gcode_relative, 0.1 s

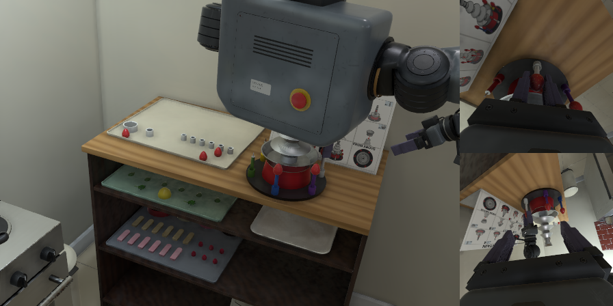R 376 -182 269, 7 76 -64, -100 9 0, 94. L 463 79 109, 0 -1 -100, -74 -67 0, 29. Base. Camera -896 -429 861, 73 48 -49, 58 -81 7

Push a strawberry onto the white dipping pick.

T2 G91 G1 X0.3 Y-0.1 Z-1.0 A0.0 B0.0 C0.0 S22.9
